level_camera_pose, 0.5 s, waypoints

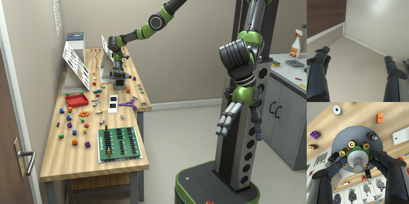R -239 732 2017, 0 100 2, -25 2 -97, 51, tips 0 -33 146, 12 36 147, -12 36 146. L 264 470 764, -15 88 -46, 87 33 35, 126, tips 0 75 145, 12 -74 147, -12 -74 147. Base. Camera 1654, 0 43 90, 100 -1 0
R440683754500600502475502403051t500500500i500500500m500500500 L566617441485588454587533535126t500500500i500500500m500500500 B500500500

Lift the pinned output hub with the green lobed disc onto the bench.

R441684754500600501475501403036t500516497i500491499m500491499
